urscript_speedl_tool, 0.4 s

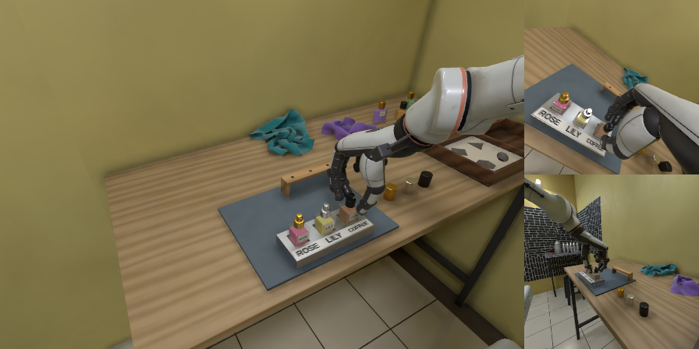R 179 423 501, 0 100 0, -46 0 89, 34, tips 21 39 177, 33 94 178, 9 95 178, -14 57 94, -30 55 85. Camera 513, -2 58 82, 100 3 0

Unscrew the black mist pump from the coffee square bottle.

speedl(in_tool([0.000, 0.000, 0.000, 0.00, 0.00, 0.00]), a=5)
rq_move(218)
set_thumb([0.000, 0.018, 0.000])
set_index([0.000, -0.022, 0.000])
set_middle([0.000, -0.018, -0.001])
set_ring([0.000, 0.000, 0.000])
set_little([0.000, 0.000, 0.000])
